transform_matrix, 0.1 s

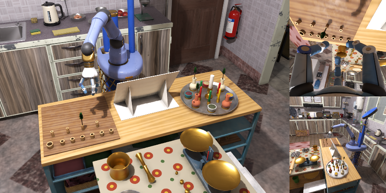R 585 -296 241, 31 -8 -95, 39 92 5, 52, tips 0 -34 146, 29 17 146, -30 17 147. Base. Camera 1940 -432 1176, -76 27 -59, 33 94 0
matrix: -0.867 0.390 0.312 0.585 0.385 0.919 -0.081 -0.296 -0.318 0.050 -0.947 0.241; gripper: 0.052; thumb: 0.000 -0.034 0.146; index: 0.029 0.017 0.146; middle: -0.030 0.017 0.147
base: 0.000 0.000 0.000

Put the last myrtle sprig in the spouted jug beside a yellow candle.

matrix: -0.851 0.400 0.340 0.610 0.394 0.915 -0.090 -0.336 -0.346 0.057 -0.936 0.215
